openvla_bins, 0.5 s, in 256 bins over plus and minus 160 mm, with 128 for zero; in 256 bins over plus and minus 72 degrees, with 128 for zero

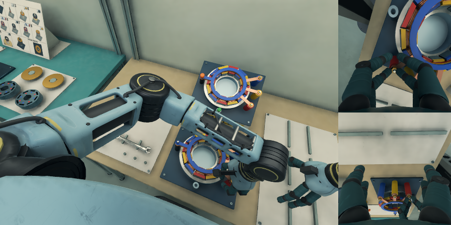R 380 220 506, -24 45 86, -38 77 -51, 112, tips 19 -66 132, 19 66 131, -19 66 131, -19 -66 131. L 198 227 525, -8 56 83, -4 -83 55, 7, tips 18 12 131, 19 -12 131, -19 -14 132, -19 10 130. Base. Camera 1531, 0 -55 -83

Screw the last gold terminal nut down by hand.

128 128 128 128 128 128 255 128 128 128 128 128 128 128 128 128 128 128 128 130 124 133 128 149 159 17 128 128 128 128 128 128 128 129 126 128 129 129 128 128 128
